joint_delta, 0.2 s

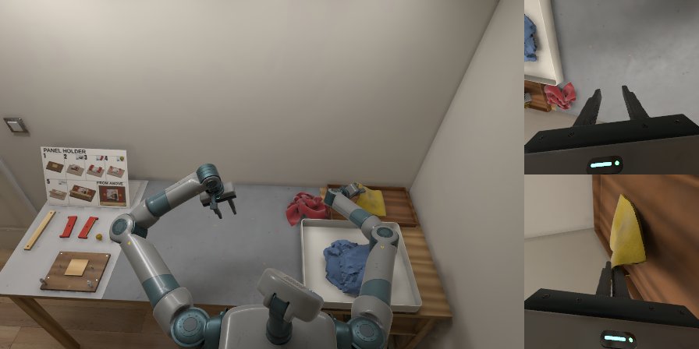R joints 80 26 -97 58 -159 77 29, 912 -427 79, 59 -69 -41, -1 51 -86, 5. L joints 91 46 -64 111 -85 101 -98, 584 211 258, 17 -17 -97, -25 94 -21, 50. Torso joints 633. Base. Camera -287 39 1349, 71 3 -70, 5 -100 2

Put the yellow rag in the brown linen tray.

R503481469498494513517498 L498501499502498498500500 T502 B500500500
